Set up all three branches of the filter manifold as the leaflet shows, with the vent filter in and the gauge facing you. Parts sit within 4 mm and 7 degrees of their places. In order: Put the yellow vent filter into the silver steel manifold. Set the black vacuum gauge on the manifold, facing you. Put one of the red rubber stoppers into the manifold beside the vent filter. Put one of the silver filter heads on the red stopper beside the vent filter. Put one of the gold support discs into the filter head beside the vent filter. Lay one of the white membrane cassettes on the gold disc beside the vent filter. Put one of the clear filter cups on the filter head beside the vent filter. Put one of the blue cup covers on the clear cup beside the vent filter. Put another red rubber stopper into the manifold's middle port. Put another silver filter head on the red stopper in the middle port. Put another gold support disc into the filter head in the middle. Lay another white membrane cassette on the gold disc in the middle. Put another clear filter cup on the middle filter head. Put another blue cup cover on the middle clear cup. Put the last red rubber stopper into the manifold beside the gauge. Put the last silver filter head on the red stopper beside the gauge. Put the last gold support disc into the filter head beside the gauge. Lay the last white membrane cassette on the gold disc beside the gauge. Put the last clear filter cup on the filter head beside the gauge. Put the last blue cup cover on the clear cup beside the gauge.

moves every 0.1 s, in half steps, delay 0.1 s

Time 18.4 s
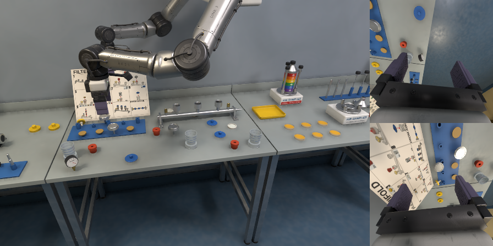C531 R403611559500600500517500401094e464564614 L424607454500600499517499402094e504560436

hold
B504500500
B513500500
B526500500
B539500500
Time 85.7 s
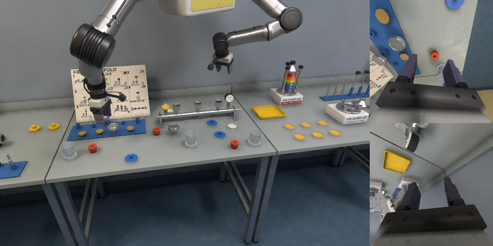C531 R551619578523591535417500555053e619553562 L405645492500600500481500402058e433548433

L447560490
L447562490
L450564491
L458566493
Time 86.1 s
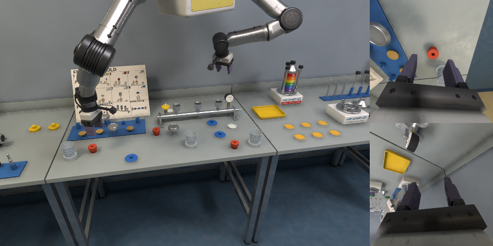C531 R551619578523591535417500555053e619553562 L393659490500600500482500402058e430557440

L468568494
L481568495
L489564497
L494548499
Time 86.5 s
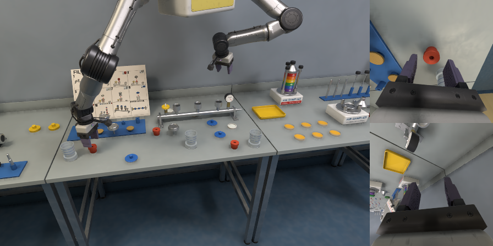C531 R551619578523591535417500555053e619553562 L387674488500600500482500402058e428567451

L498532501
L500516500
hold
hold
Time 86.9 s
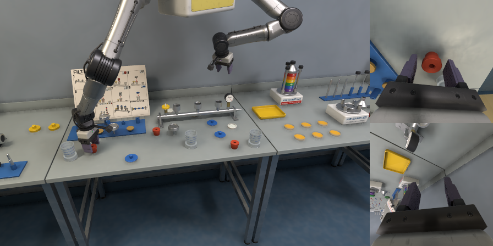C531 R551619578523591535417500555053e619553562 L386680489500600500482500402058e429572457

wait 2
L500500500500500500460
L500500500500500500460
L500500500500500500460
hold
L500500500500500500460
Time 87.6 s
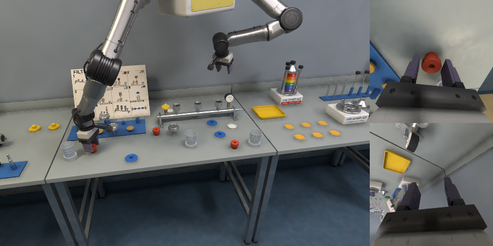C531 R551619578523591535417500555053e619553562 L386680489500600500482500402044e429572457

L500500500500500500460
hold
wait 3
L499486498
L499468498
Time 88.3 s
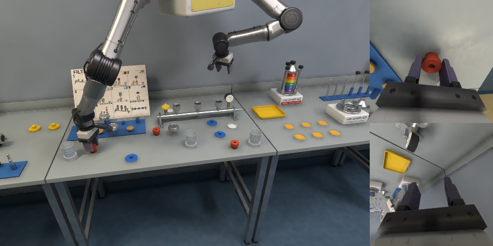C531 R551619578523591535417500555053e619553562 L386680489500600500482500402039e429572457

L504450502501498502500
L514438508
L530442514500500500500
L543452525
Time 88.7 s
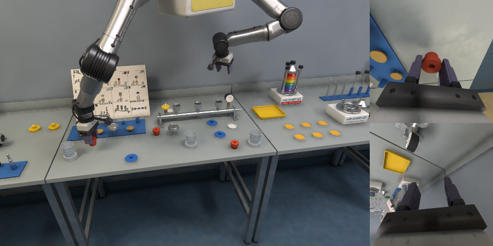C531 R551619578523591535417500555053e619553562 L389668489499600500483500401039e429566449

L560466536
L573478542
L579484545
L578484543
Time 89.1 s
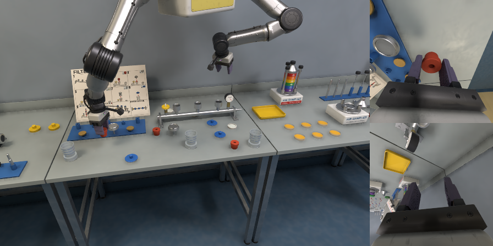C531 R551619578523591535417500555053e619553562 L402661497499600500483499401039e434563444

L577486542
L576486540
L577486542
L580484542
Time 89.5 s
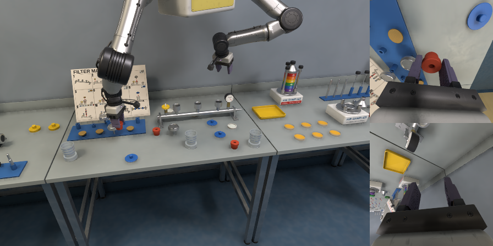C531 R551619578523591535417500555053e619553562 L419658507499600500483500401039e443566443

L579484545e541518510
L576484547
L571486548
L574488548
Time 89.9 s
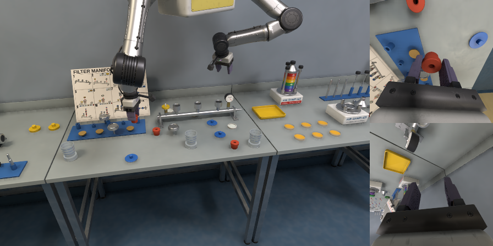C531 R551619578523591535417500555053e619553562 L436654516499600500483500401039e453570445

L574486551
L572486552
L572486552
L574486551e545522536
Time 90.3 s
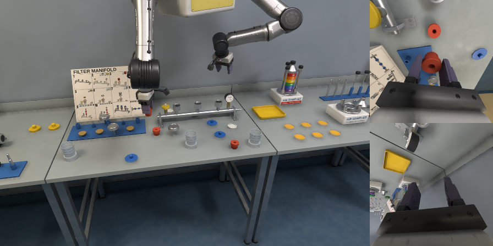C531 R551619578523591535417500555053e619553562 L452651527499600500483500401039e464575451

L574484551
L572486552
L572488552
L568488554
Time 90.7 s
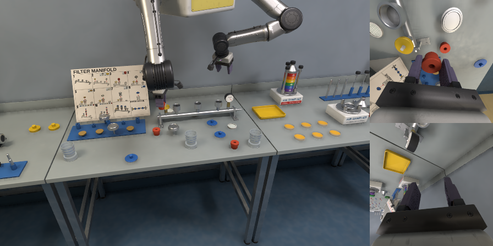C531 R551619578523591535417500555053e619553562 L468648539499600500483500401039e475580459

L562492556e539516549
L555500555
L542512554
L531520547
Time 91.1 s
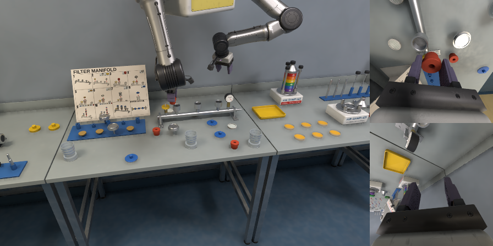C531 R551619578523591535417500555053e619553562 L481647551499600500483499401039e485583470

L516524530
L506522510
L500512500
L500504500
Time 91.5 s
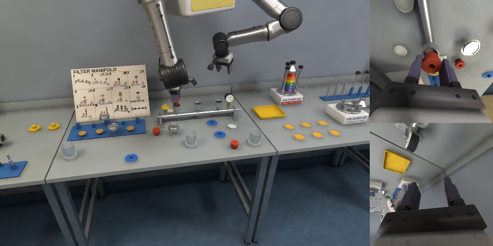C531 R551619578523591535417500555053e619553562 L484652556499600500483499401039e488586477

hold
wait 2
L501500502
L502502503
L502504503
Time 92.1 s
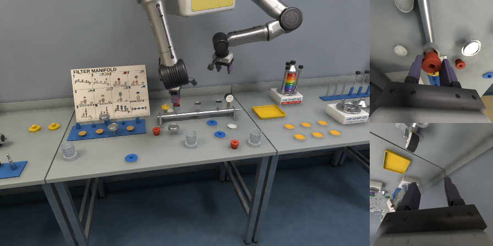C531 R551619578523591535417500555053e619553562 L484652556499600500483500401039e488586477

L503504501
L502506499
L500508500
L500508500
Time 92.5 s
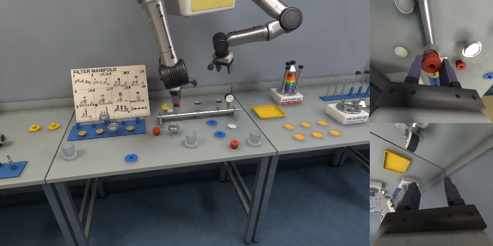C531 R551619578523591535417500555053e619553562 L485654557499600500483500401039e488586478

L500508500
L499510498
L500512500
L500510500
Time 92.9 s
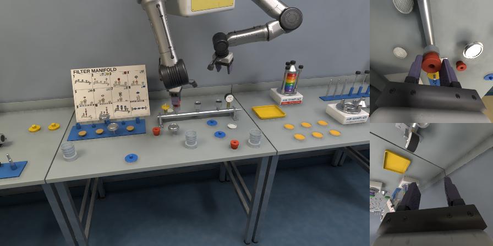C531 R551619578523591535417500555053e619553562 L485655557499600500483500401039e488586478

L500510500
L500510500
L501510502
L501508502
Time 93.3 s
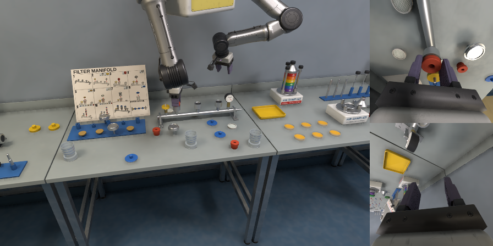C531 R551619578523591535417500555053e619553562 L485658557499600500483500401039e487586479

L500506500
L500504500
hold
hold
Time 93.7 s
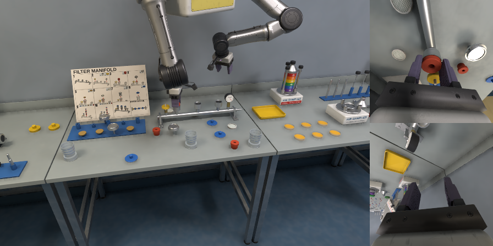C531 R551619578523591535417500555053e619553562 L485659557499600500483500401039e487586479

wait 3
L501500502
hold
hold
L500498500
hold
hold
L501498502
Le494502499
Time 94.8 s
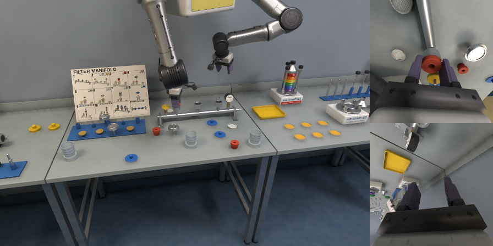C531 R551619578523591535417500555053e619553562 L485659557499600500483500401039e487587479

hold
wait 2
L500500500
hold
hold
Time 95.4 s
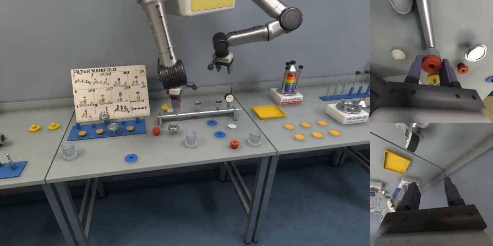C531 R551619578523591535417500555053e619553562 L485659557499600500483500401039e486587479

hold
L500500500500500500514
L500500500500500500511
hold
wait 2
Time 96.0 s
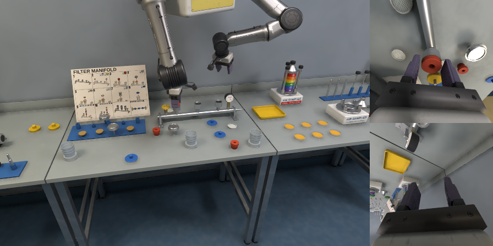C531 R551619578523591535417500555053e619553562 L485659557499600500483500401052e486587479

hold
hold
hold
L501484502500500500536
L498464501
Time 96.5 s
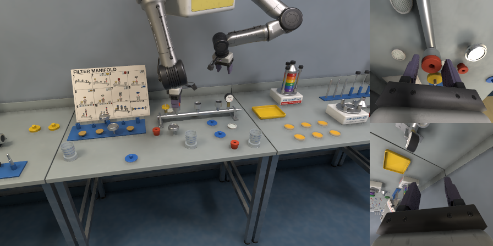C531 R551619578523591535417500555053e619553562 L485659557499600500483500401050e486587479

L487450498
L471446494
L448454492
L432468488
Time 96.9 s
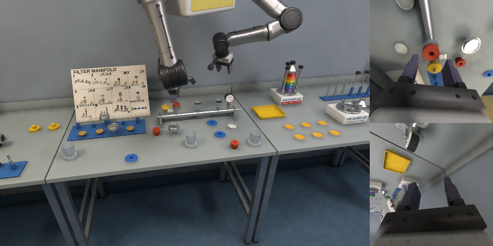C531 R551619578523591535417500555053e619553562 L482649556500600500483500401058e486586476

L417484487e447508490
L410496492
L405504495500502500500
L405508495
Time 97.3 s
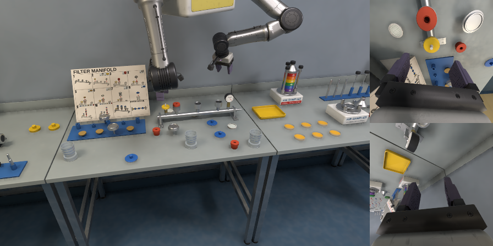C531 R551619578523591535417500555053e619553562 L465645554499600500483500401086e476587474

L404512493
L407514494
L407514494
L405514495
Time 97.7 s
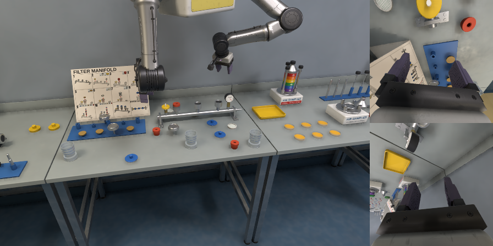C531 R551619578523591535417500555053e619553562 L444647553500600500482500402086e464588474

L404514496
L405514495
L406514496
L408514495
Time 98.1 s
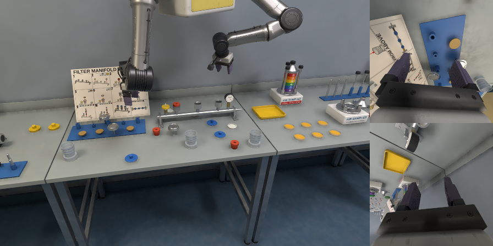C531 R551619578523591535417500555053e619553562 L423651552500600500482500402086e452589477

L411514496
L411518496
L412526495
L419534494
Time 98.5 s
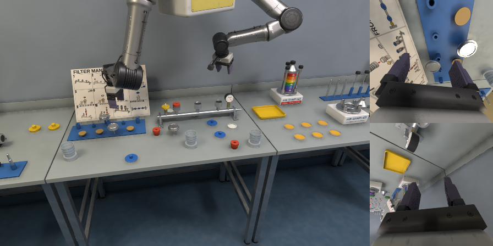C531 R551619578523591535417500555053e619553562 L403654551500600500482500402086e441588481

L430538493
L446540496
L468538498
L490530499
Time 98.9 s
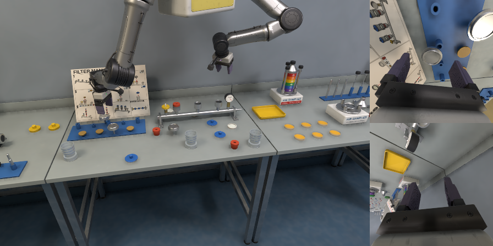C531 R551619578523591535417500555053e619553562 L387662550500600500482500402086e433587488

L500518500
hold
hold
hold
